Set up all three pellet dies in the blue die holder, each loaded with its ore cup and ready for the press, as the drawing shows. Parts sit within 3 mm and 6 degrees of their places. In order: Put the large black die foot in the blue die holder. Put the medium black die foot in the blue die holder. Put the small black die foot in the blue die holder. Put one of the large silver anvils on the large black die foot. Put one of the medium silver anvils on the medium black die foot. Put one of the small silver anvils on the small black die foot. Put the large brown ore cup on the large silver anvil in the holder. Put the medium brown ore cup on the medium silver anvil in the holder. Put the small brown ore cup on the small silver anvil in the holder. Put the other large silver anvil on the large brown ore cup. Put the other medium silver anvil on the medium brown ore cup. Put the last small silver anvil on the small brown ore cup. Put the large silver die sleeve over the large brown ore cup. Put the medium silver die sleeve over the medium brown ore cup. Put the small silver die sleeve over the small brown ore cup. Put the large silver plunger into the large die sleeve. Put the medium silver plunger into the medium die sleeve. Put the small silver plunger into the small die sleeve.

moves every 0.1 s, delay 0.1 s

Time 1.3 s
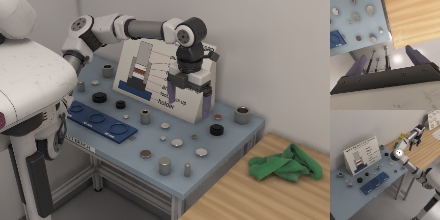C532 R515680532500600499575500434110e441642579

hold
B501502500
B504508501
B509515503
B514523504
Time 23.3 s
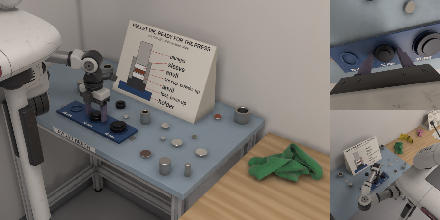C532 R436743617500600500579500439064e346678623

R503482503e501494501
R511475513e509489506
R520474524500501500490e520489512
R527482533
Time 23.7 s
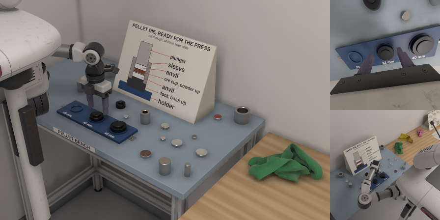C532 R442733624500600500579500438064e350675626

R530492537
R531498539
R530499537
R524500530
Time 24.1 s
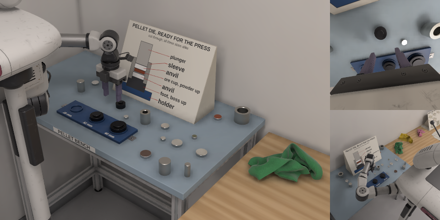C532 R453732638500600499579500438054e364674632

R517501520
R509501510
R503500504
hold
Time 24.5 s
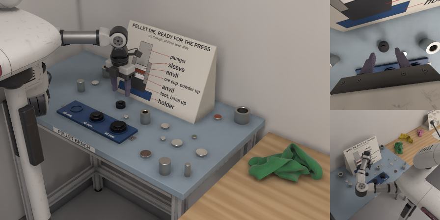C532 R458732643500600500579500438054e368674634

hold
hold
R497517500
R495532499
R495532499
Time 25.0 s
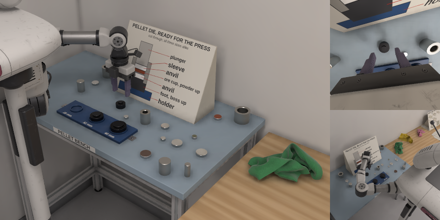C532 R457738643500600500579500438054e367677634

R498522500
R499513500
R500508500500500500477
R500504500
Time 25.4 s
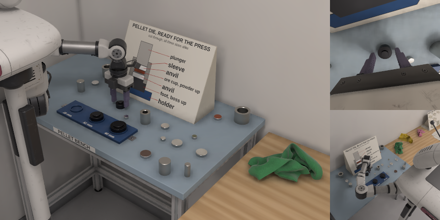C532 R456745643501600500579499438054e367680634

R500503500
hold
hold
hold
